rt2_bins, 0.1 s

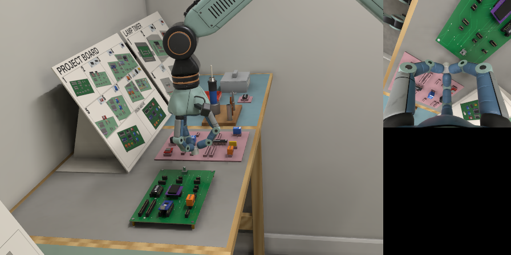R 520 23 908, -4 3 -100, 100 0 -4, 11, tips 0 -15 132, 11 6 133, -12 6 133. Camera 397 1049 1354, 11 -93 -36, -99 -9 -8

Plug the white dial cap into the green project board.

0 133 136 127 128 129 128 255 128 128 128 128 128 128 128 128 128
